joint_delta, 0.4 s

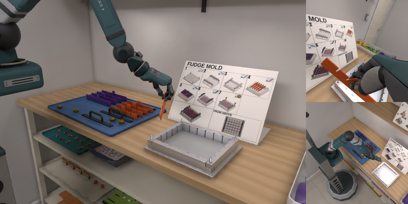R joints 47 37 120 -23 35, 464 -388 1020, 40 7 -91, 27 -96 5, 0, tips 15 40 124, 25 52 126, 6 54 125. Torso joints 780. Base. Camera -267 -925 1309, 73 60 -33, 63 -77 0

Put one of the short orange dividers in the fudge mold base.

R603529528404631500t501513495i497493497m500494497 B500500500
